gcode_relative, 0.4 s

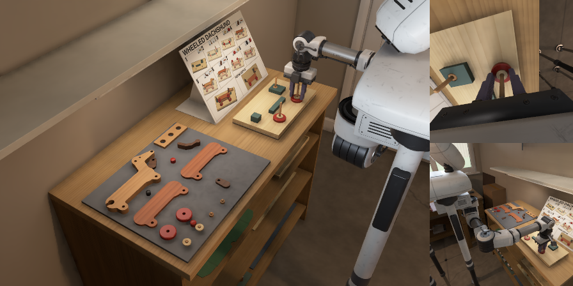R 576 -421 50, 0 0 -100, -100 1 0, 33. Base. Camera 88 900 956, 42 -64 -64, -84 -54 -1

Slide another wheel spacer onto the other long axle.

G91 G1 X0.3 Y-0.6 Z5.5 A0.0 B0.0 C0.0 S33.7
